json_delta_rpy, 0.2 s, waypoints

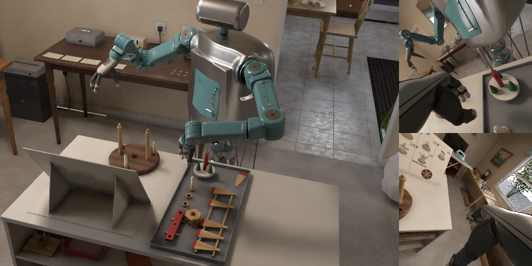R 484 -295 230, 0 0 -100, 100 0 0, 96, tips 15 -12 123, 21 106 124, 4 106 125. L 389 256 130, -1 -2 -100, 23 97 -2, 28, tips 15 -26 124, 21 -68 125, 4 -68 125. Base. Camera 1205 1465 1157, -50 -69 -53, -83 56 6

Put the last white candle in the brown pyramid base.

{"right": {"position": {"x": -0.1, "y": 0.0, "z": -0.1}}, "left": {"position": {"x": -1.3, "y": 40.7, "z": -9.1}, "rotation": {"roll": 1.0, "pitch": 0.0, "yaw": -6.6}, "thumb": {"thumb_x": -0.1, "thumb_y": 0.2, "thumb_z": 0.0}, "index": {"index_x": 0.0, "index_y": 0.4, "index_z": 0.1}}, "base": {"forward": 0.1, "left": 0.0, "turn_left": 0.0}}
